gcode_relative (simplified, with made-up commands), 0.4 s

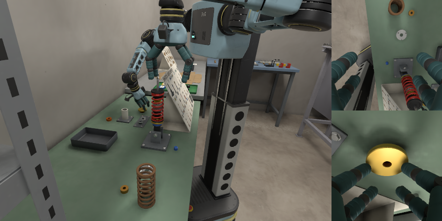R 324 -288 42, -42 -13 -90, 29 -96 0, 39, tips 18 -28 131, 19 27 131, -19 21 130, -19 -21 130. L 378 340 393, 0 0 -100, 84 -55 0, 77, tips 19 47 131, 19 -47 131, -19 -47 131, -19 47 131. Base. Camera 550 828 511, -29 -87 -40, -95 31 3

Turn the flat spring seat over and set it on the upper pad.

T1 G91 G1 X-0.3 Y-0.3 Z-0.5 A0.0 B0.0 C0.0 S69.7
T1 M100 (thumb) 0.2 -6.1 0.4
T1 M100 (index) 0.0 7.8 0.3
T1 M100 (middle) 0.0 6.0 0.1
T1 M100 (ring) 0.0 -5.7 0.1
T2 G91 G1 X0.0 Y0.0 Z0.0 A0.0 B0.0 C0.0 S77.3
